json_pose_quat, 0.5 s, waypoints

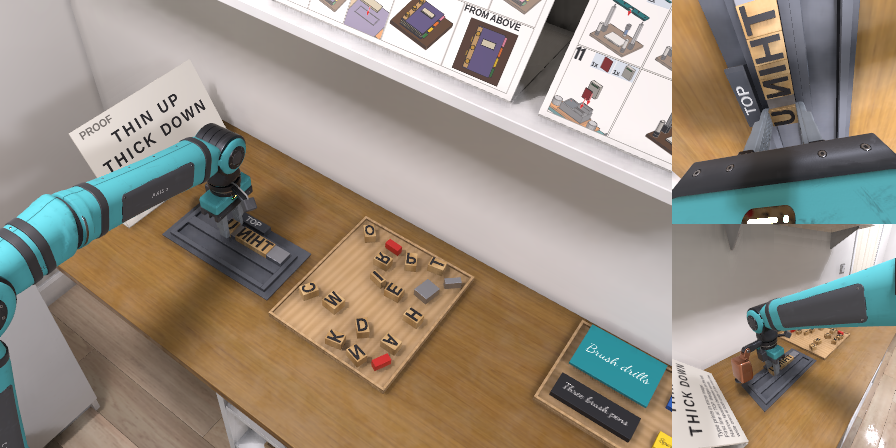R 734 -14 30, 0 0 -100, -100 6 0, 33. Base. Camera 13 -717 1137, 57 34 -75, 52 -85 1
{"arm": {"position": [0.734, -0.014, 0.030], "rotation": [0.001, -0.684, 0.730, 0.001], "gripper": 0.033}, "base": [0.000, 0.000, 0.000]}

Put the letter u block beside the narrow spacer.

{"arm": {"position": [0.734, -0.015, 0.028], "rotation": [0.001, -0.687, 0.727, 0.001], "gripper": 0.048}}
